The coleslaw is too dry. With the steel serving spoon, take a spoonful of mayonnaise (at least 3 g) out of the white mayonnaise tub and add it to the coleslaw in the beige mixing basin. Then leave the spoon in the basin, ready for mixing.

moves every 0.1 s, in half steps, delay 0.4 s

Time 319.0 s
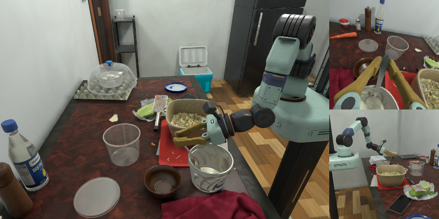C531 R505593361408538510512501599013e571524368

R488522500495500470500
R480518505497500472500
R474520505497500470500
R472522505495500466500
R472522505495500468500
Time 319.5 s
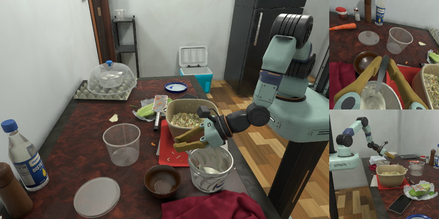C531 R505599361417555510513501599013e570521372

R476520503495498470500
R492516498497498476500
R506512496497498484500
R514510497498500488500
R516510499497500486500
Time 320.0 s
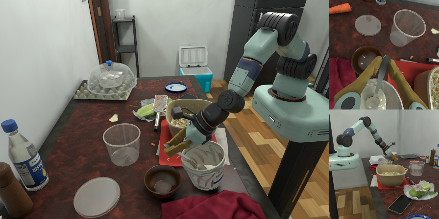C531 R498605363438578508514501599013e562523379

R516508499500500488500
R512508500500500490500
R502506502499500486500
R492502504497500482500
R488502502497500480500
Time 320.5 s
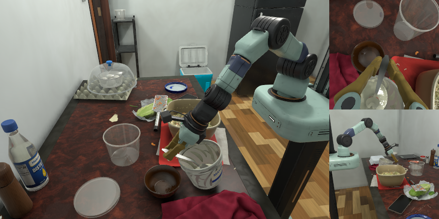C531 R499608362450587505513502599013e561523379

R488502500497500480500
R496500498497498484500
R502496498498498488500
R508496500
R512494500500500496500
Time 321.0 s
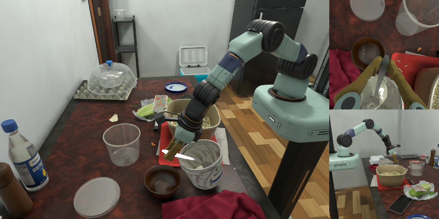C531 R499609362462592504514502599013e559526381

R514496499500500496500
R512498500500502496500
R506498506500506494500
R500496512498512490500
R503494518498516490500
